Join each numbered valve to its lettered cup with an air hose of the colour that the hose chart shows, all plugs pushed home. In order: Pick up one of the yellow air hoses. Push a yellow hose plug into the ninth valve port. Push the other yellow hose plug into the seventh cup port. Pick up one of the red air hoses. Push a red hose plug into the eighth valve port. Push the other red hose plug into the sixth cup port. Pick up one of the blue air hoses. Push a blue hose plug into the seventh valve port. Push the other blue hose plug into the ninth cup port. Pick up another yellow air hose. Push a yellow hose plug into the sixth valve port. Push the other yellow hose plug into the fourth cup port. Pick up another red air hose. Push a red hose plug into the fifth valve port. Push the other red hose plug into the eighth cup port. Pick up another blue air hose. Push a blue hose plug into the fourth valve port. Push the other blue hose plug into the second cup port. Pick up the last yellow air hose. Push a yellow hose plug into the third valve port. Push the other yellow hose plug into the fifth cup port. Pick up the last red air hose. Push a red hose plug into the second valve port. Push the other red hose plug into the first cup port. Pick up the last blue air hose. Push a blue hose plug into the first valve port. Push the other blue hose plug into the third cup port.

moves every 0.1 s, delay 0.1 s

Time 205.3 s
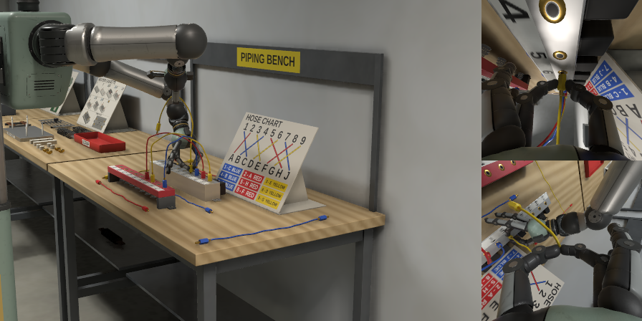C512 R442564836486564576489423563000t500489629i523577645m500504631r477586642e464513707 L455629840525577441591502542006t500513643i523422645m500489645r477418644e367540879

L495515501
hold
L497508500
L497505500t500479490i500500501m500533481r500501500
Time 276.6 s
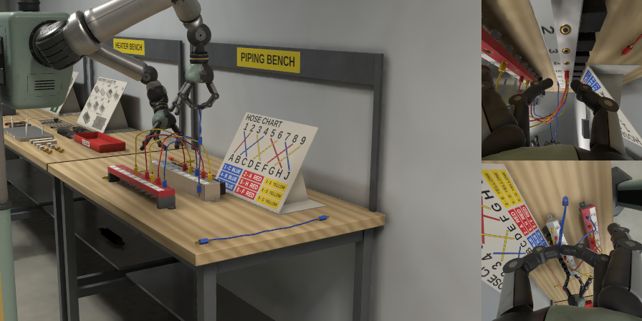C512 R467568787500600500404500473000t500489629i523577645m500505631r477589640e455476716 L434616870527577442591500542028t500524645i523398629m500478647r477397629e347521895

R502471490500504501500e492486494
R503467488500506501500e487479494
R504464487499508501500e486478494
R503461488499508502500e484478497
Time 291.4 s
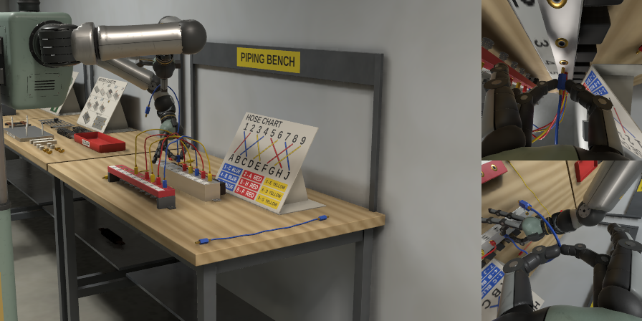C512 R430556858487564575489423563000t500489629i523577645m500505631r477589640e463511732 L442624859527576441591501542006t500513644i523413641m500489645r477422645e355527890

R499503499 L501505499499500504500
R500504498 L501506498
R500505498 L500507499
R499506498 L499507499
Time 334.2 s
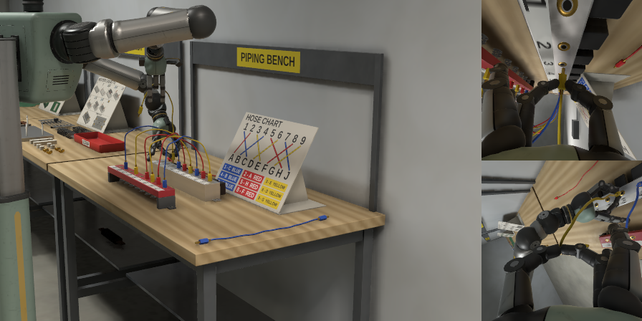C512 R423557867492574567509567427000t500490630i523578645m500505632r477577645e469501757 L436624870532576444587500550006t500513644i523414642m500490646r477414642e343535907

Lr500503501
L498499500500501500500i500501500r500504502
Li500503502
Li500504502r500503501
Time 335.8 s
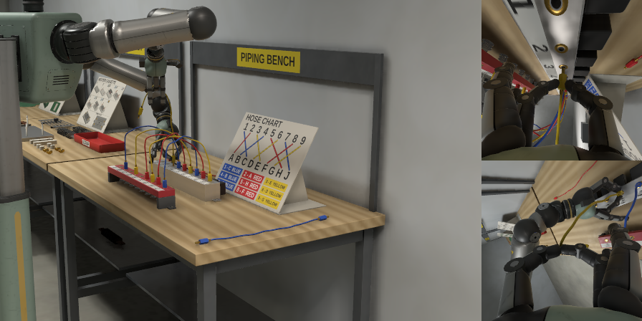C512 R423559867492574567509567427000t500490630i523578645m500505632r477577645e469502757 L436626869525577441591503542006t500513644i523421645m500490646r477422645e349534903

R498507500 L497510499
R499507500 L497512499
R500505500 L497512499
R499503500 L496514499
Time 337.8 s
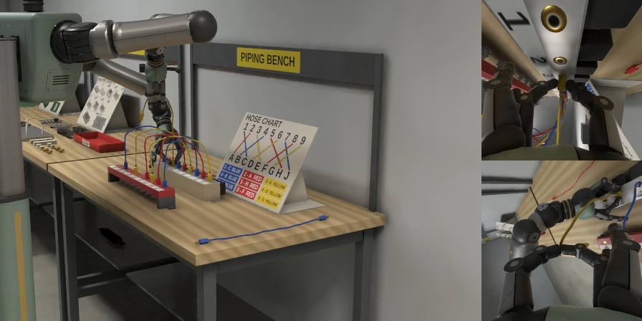C512 R423563867492574567509567427000t500490630i523578645m500505632r477577645e469504757 L436630870525577441590503542010t500514644i523421645m500488647r477422645e349536902

Lt500495498m500506498
hold
hold
Lt500494498m500506498
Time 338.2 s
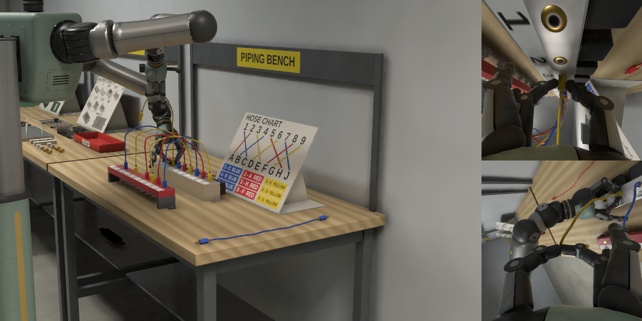C512 R423563867492574567509567427000t500490630i523578645m500505632r477577645e469504757 L436630869525577441591503542009t500514643i523421645m500488647r477422645e349536902

Lm500507498
Lt500495498m500505498
Lt500499499m500501498
Lt500506499i500490495m500494498r500490495
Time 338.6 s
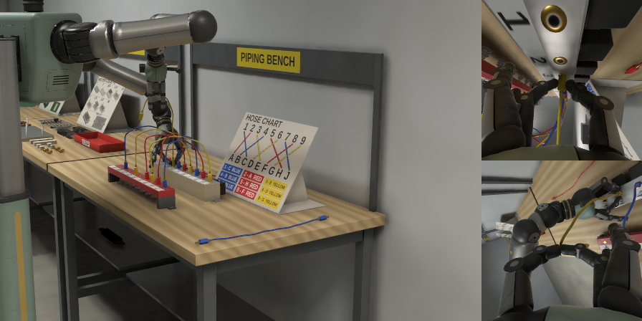C512 R423563867492574567509567427000t500490630i523578645m500505632r477577645e469504757 L436630869525577441591503542009t500514643i523421645m500488647r477422645e349536902

Lt500508500i500486492m500493498r500483491
Lt500510501i500487492m500492500r500484490
Lt500507502i500490493m500494502r500488491
Lt500503502i500490492r500492493
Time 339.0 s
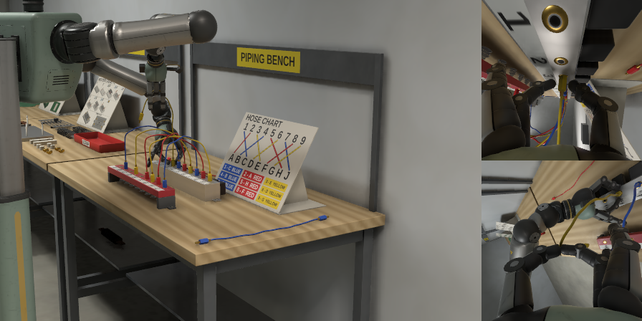C512 R423563867492574567509567427000t500490630i523578645m500505632r477577645e469504757 L436630869525577441591503542022t500521643i523409639m500482645r477406637e349537902

Li500491493r500491492
hold
L498496502i500497497r500493494
L496492505r500496496
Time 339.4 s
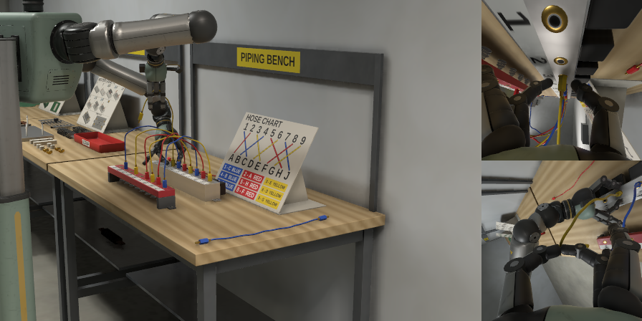C512 R423563867492574567509567427000t500490630i523578645m500505632r477577645e469504757 L436630869525577441591503542029t500524645i523398630m500478647r477401633e349536902

L492486509500499500500r500496496
L487481513500497501500i500499499r500499499
L477477517501494502500r500499499e473484522
L468475519501491503500e464482528
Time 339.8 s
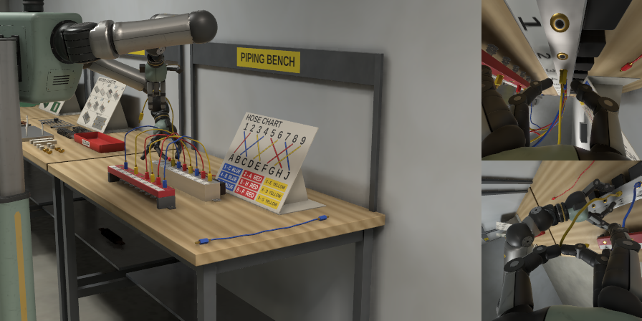C512 R423563867492574567509567427000t500490630i523578645m500505632r477577645e469504757 L433625873526577442590503544029t500524645i523398629m500478647r477398629e345533906

L462473518501487504500
L457474516501485505500
L458472511501484505500
L462469505501484505500
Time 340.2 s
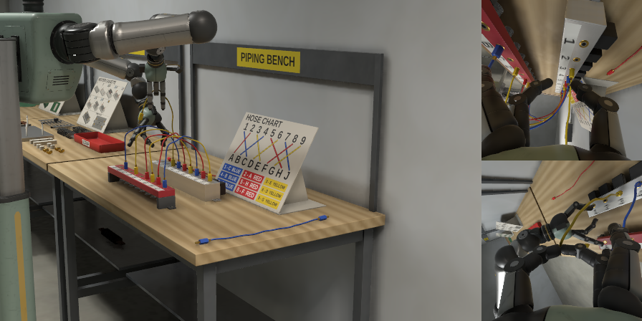C512 R423563867492574567509567427000t500490630i523578645m500505632r477577645e469504757 L416612882532580450577508563029t500524645i523398629m500478647r477398629e318525921

L468464496501485505500
L474459489501485506500
L481456484501485506500
L487454480502485505500e492476502
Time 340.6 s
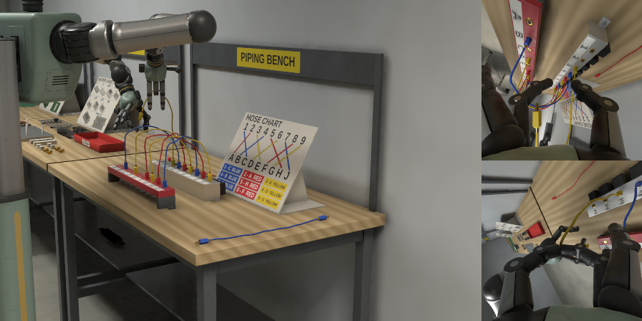C512 R422563867492574567509567427000t500490630i523578645m500505632r477577645e469504757 L404598881537583459561511578029t500524645i523398629m500478647r477398629e306520924

L492458479501486505500e503474498
L497463481501488505500
L500472485501491503500
L501482490500494502500
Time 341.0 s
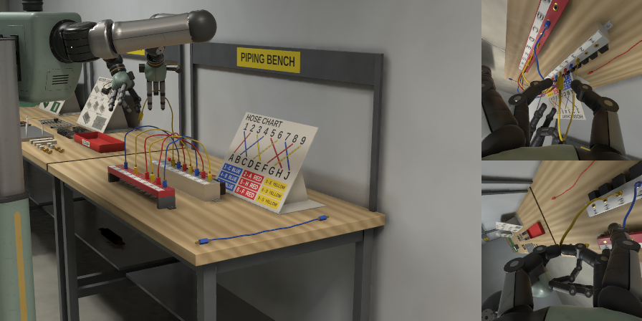C512 R423563867492574567509567427000t500490630i523578645m500505632r477577645e469504757 L401578872539587470541513590029t500524645i523398629m500478647r477398629e306508923

L500491495
R498499500
hold
hold
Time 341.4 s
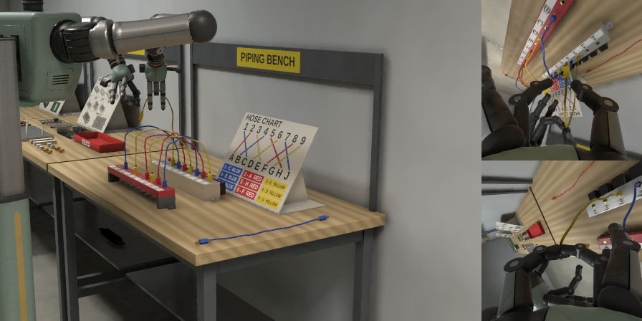C512 R423563867492574567509567427000t500490630i523578645m500505632r477577645e469504757 L401575870539588471537514592029t500524645i523398629m500478647r477398629e307506923

hold
L499499499
hold
hold
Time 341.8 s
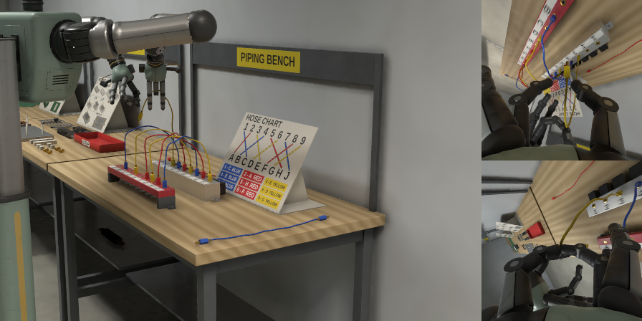C512 R423563867492574567509567427000t500490630i523578645m500505632r477577645e469504757 L401575870539588471537514592029t500524645i523398629m500478647r477398629e307506923

hold
hold
L501503499502497501500
L504506499503493502500
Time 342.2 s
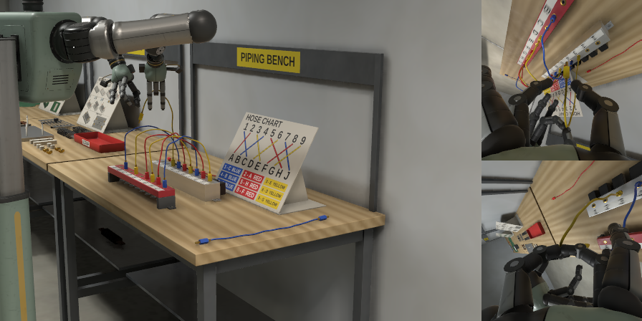C512 R423563867492574567509567427000t500490630i523578645m500505632r477577645e469504757 L401575870539588471537514592029t500524645i523398629m500478647r477398629e307506923

L507509498503490502500
L509512497504490502500
L509512497503493502500
L508511497t500498500m500502500
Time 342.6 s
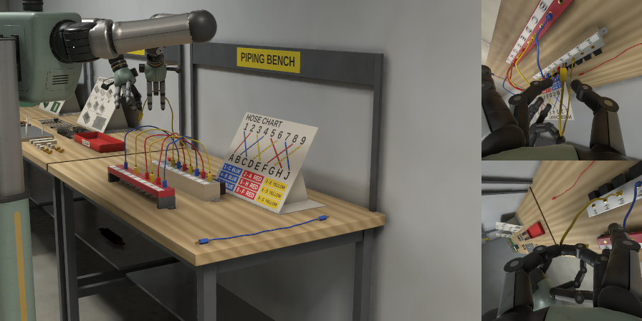C512 R423563867492574567509567427000t500490630i523578645m500505632r477577645e469504757 L404580870539590480525511596029t500524645i523398629m500478647r477398629e314506922

L506508497t500494500m500505500
L503505497m500505500
L500502499t500494500m500505500
Lt500494500m500505500
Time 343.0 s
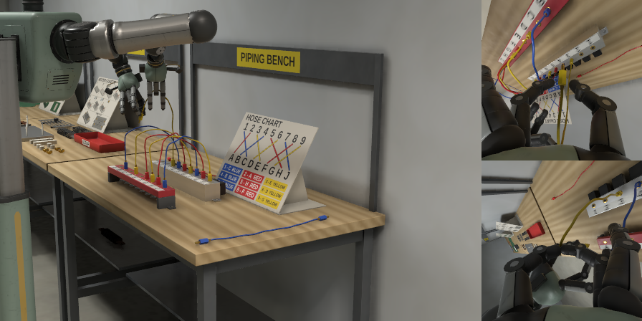C512 R423563867492574567509567427000t500490630i523578645m500505632r477577645e469504757 L407584869538591482522510597021t500520645i523398629m500482647r477398629e318508921

Lt500499500m500501500
Lt500493497i500502502m500510496r500502502
Lt500498500i500499500m500502500r500499500
Lt500500501
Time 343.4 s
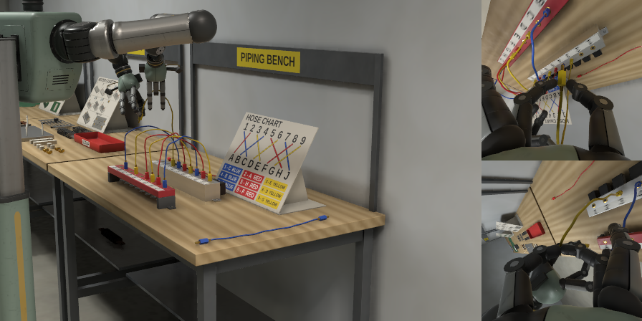C512 R423563867492574567509567427000t500490630i523578645m500505632r477577645e469504757 L407584869538591482522510597012t500516645i523398629m500486646r477398629e318508921

Lt500491497i500503502m500513495r500502502
Lt500481491i500505504m500528485r500505504
Lt500474485i500506505m500536476r500507506
Lt500476486i500505504m500534477r500507505
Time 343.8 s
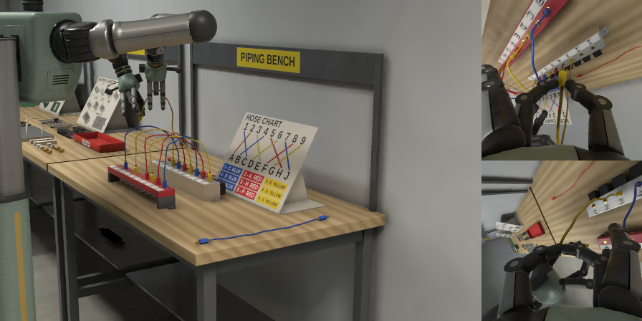C512 R423563867492574567509567427000t500490630i523578645m500505632r477577645e469504757 L407584869538591482522510597008t500514645i523403634m500489646r477400632e318508921

Lt500475486i500504503m500535477r500506505
Lt500476487i500503502r500507505
Li500503502r500507504
L499499499
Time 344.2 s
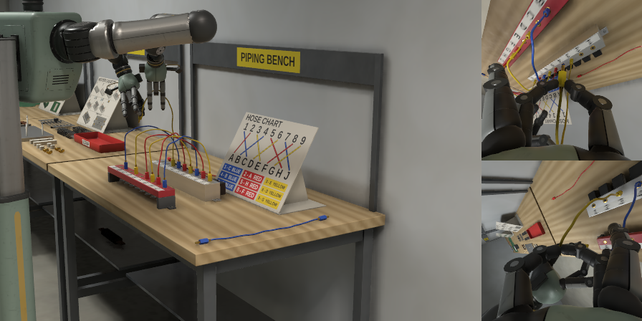C512 R423563867492574567509567427000t500490630i523578645m500505632r477577645e469504757 L407584869538591482522510597006t500512644i523410639m500489645r477408638e318508921

Lm500536477r500505503
Lr500507504
Rt500504497i500502499m500494495r500503499
Rt500498498i500512494m500502497r500512494
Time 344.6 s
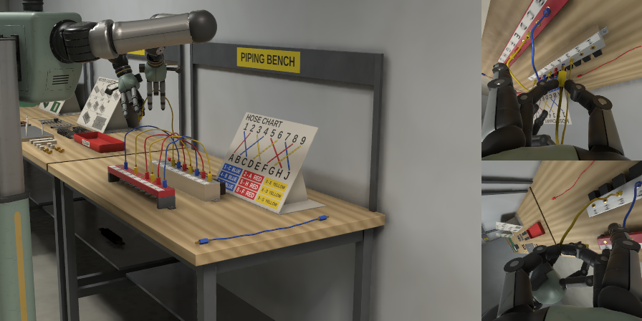C512 R423563867492574567509567427000t500490630i523578645m500505632r477577645e469504757 L408584869538591482522510597006t500512644i523413641m500489645r477417643e318508921

Rt500491500i500516491m500511499r500517490
Rt500488500i500519487m500514499r500519487
Ri500514489m500512501
Ri500508493r500509493
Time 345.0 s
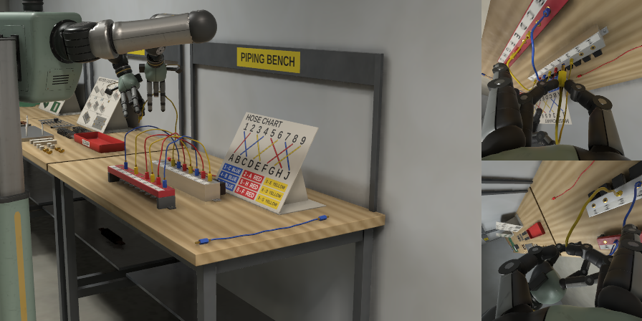C512 R423563867492574567509567427019t500481629i523598633m500517630r477598633e469504757 L408584869538591482522510597006t500512644i523413641m500489645r477419644e318508921

Ri500504496
Rt500499500i500502498
hold
hold
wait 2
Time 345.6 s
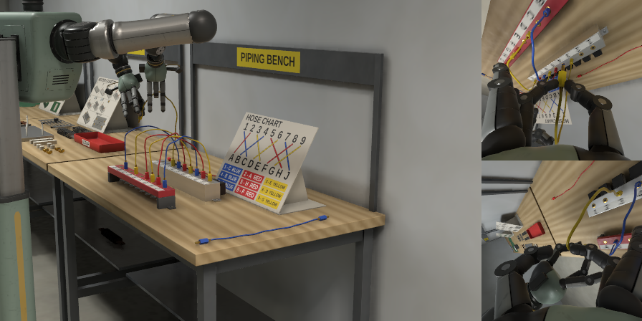C512 R423563867492574567509567427024t500478629i523602629m500520631r477602629e469504757 L408584869538591482522510597006t500512644i523413641m500489645r477420644e319508921

R499497498
R499494495
R499490491499500500500 L497498497
R500487489498501501500 L494496493500498499500
R500488492497504503500 L488493486501496497500
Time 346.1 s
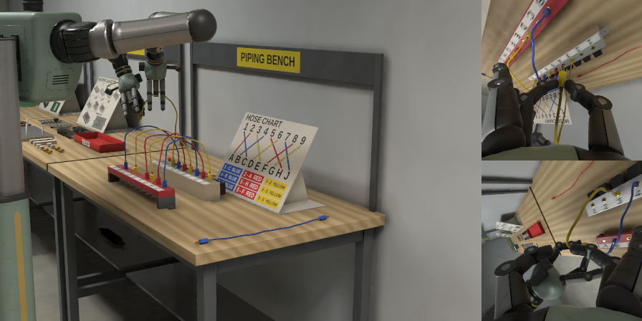C512 R423561865492574566509567426024t500478629i523602629m500520631r477602629e469503755 L407584868538591482522510597006t500512644i523413641m500489645r477420644e318508921

R499492497494506504500 L482489478501494496500
R498497504492508506500 L479489471501491495500e503491498
R498503511490511507500 L479494466501490494500e514490494
R498507515489512507500 L484505463502489493500
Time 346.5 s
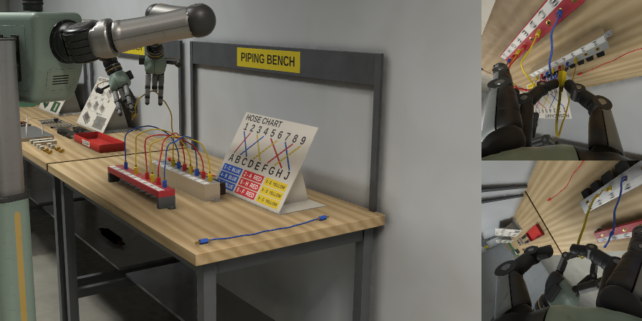C512 R423557864492579561498561421024t500478629i523602629m500520631r477602629e468499758 L401580860545588487514508599006t500512644i523413641m500489645r477420644e318506921

R498508515489512507500 L492517463502489493500
R498509514489513507500 L498528463501489494500
R498509514489513506500 L502534462501489494500e567509461
R498508514490513505500 L504537463502489494500e571503447
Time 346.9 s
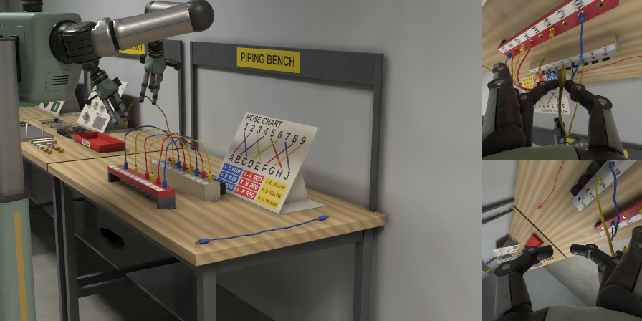C512 R423561870493587548476546414024t500478629i523602629m500520631r477602629e467496773 L397586844555584497498505600006t500512644i523413641m500489645r477420644e337507913

R498507514490514505500 L506537465502490493500e567509438
R497508513489514505500e488492533 L509535468501491494500e557513436
R496508514489514504500e484487533 L513534473501492495500e542513440
R496508516490514503500e483488532 L516533482501493496500e524521459
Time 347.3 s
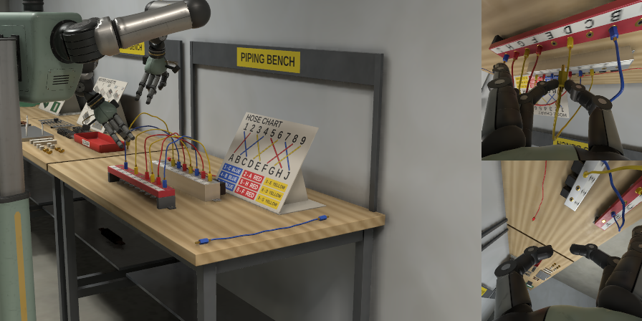C512 R423565876494594534455528415024t500478629i523602629m500520631r477602629e462493788 L401603829562578508483503599006t500512644i523413641m500489645r477420644e366510886

R497508517490514502500e482491533 L518531490500496497500e508530486
R497509517490514502500e479491532 L515527497500498499500e495531506
R497509516490514502500e477489531 L510523502e490530515
R497508515490514501500e475490531 L505517502e489524516
